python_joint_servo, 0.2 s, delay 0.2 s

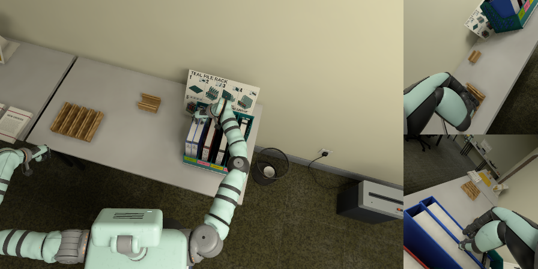R joints 88 48 -80 46 -70 81 90, 627 -206 309, 1 2 -100, 26 97 2, 13, tips 12 27 106, 19 51 108, 3 55 108. L joints -4 91 11 96 128 -70 -11, 420 486 313, 0 0 -100, -86 51 0, 0, tips 18 -37 67, 15 -40 105, 6 -37 62. Torso joints 301. Base. Camera -25 -162 1523, 43 -4 -90, 1 -100 5
right.servo_j([1.533, 0.831, -1.403, 0.807, -1.226, 1.407, 1.569])
right.gripper.move(0.013)
right.move_thumb(0.012, 0.027, 0.106)
right.move_index(0.019, 0.051, 0.108)
right.move_middle(0.003, 0.055, 0.108)
left.servo_j([-0.071, 1.586, 0.188, 1.676, 2.235, -1.220, -0.183])
left.gripper.move(0.000)
left.move_thumb(0.018, -0.037, 0.067)
left.move_index(0.015, -0.040, 0.105)
left.move_middle(0.006, -0.037, 0.062)
torso.move(0.301)
base.move(0.000, 0.000, 0.000)

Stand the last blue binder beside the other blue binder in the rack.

right.servo_j([1.564, 0.805, -1.417, 0.773, -1.239, 1.432, 1.582])
right.gripper.move(0.081)
right.move_thumb(0.012, -0.008, 0.104)
right.move_index(0.018, 0.086, 0.106)
right.move_middle(0.003, 0.086, 0.105)
left.servo_j([-0.072, 1.587, 0.189, 1.678, 2.235, -1.219, -0.182])
left.move_thumb(0.017, -0.037, 0.068)
